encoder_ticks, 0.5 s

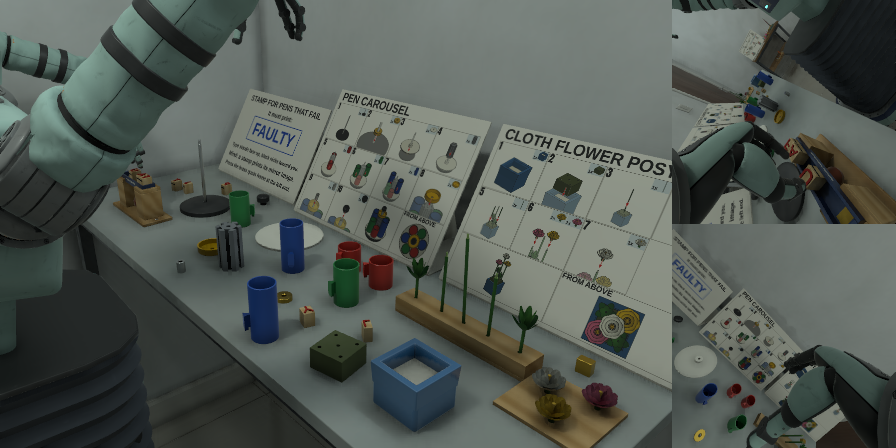R joints 145 60 -85 102 -112 106 -140, 452 -66 432, 0 0 -100, 100 0 0, 81, tips 13 -10 103, 18 89 104, 3 89 105. L joints 78 111 -88 99 -52 74 51, 404 446 122, 17 0 -99, -2 100 -1, 19, tips 13 -17 104, 13 -61 106, 6 -36 59. Torso joints 196. Base. Camera -44 -880 530, 56 73 -39, 79 -61 -1
3694,2730,1081,3214,773,3257,452,81,13,-10,103,18,89,104,3,89,105,2933,3310,1047,3174,1451,2894,2630,19,13,-17,104,13,-61,106,6,-36,59,196,0,0,2048

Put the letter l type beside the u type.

3694,2730,1081,3214,773,3257,452,81,13,-10,103,18,89,104,3,89,105,2987,3216,1137,3282,1365,2862,2873,20,13,-17,104,13,-62,106,6,-36,62,196,0,0,2048
